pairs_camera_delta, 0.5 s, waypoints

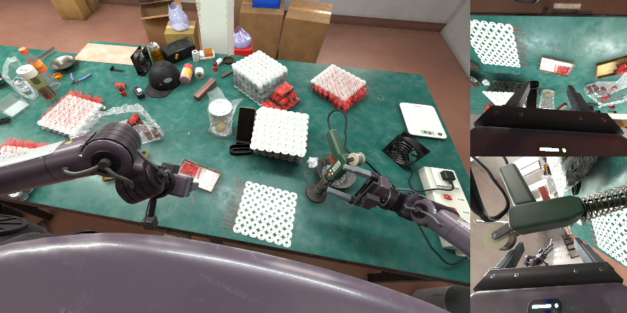R 328 75 667, -91 -36 21, -12 71 69, 102. L -152 73 593, 10 13 99, -97 -21 12, 75. Base. Head 12 58. Camera 1566, 0 -53 -85

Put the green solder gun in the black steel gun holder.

R: position x=+43 y=+14 z=-15 rotation rx=+0.1 ry=+0.0 rz=+0.0 | L: position x=+1 y=+0 z=+0 | base forward=+0 left=+0 turn_left=+0.0 | head pan=-0.1 tilt=+0.0
